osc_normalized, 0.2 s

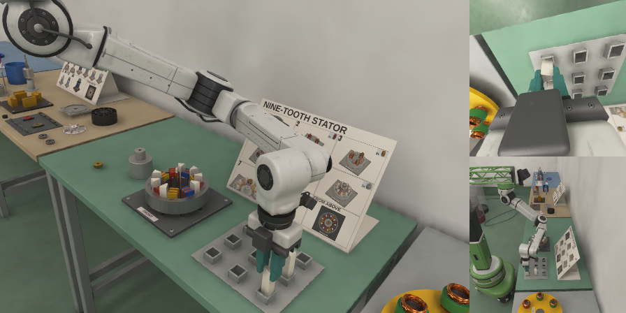R 479 -483 85, 0 0 -100, 5 100 0, 22. Base. Camera -1 -755 616, 70 55 -46, 64 -77 5

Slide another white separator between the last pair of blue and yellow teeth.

[0.000, 0.000, 0.000, 0.000, 0.000, 0.000, 1.00, 0.000, 0.000, 0.000]
